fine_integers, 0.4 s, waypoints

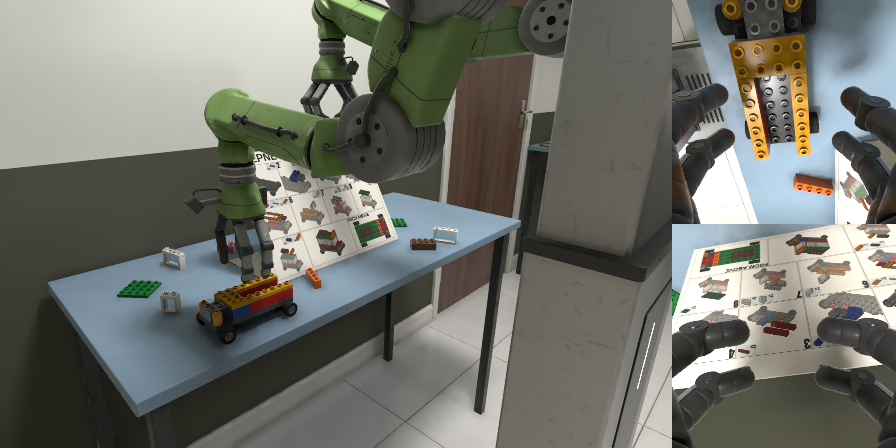R 525 -132 324, 0 0 -100, 12 99 0, 41, tips 18 -28 130, 18 28 130, -18 29 130, -18 -29 130. L 385 216 108, 0 0 -100, 99 -15 0, 77, tips 19 46 146, 18 -47 147, -18 -46 146, -18 46 147. Base. Camera -237 587 413, 69 -66 -31, -69 -72 0
52480,-13163,32423,1895,31356,-11,4072,1835,-2839,13030,1842,2833,13036,-1842,2920,13028,-1842,-2901,13046,38519,21630,10779,23780,20522,26,7705,1862,4650,14640,1842,-4655,14661,-1842,-4582,14649,-1842,4614,14651,0,0,0

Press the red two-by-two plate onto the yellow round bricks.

52504,-13155,32416,1894,31358,-18,4035,1835,-2847,13031,1842,2822,13028,-1842,2933,13024,-1842,-2892,13088,40371,21399,11130,26368,17093,-2,6716,1862,4204,14641,1842,-4115,14663,-1842,-4253,14652,-1842,4284,14653,19,-1,0
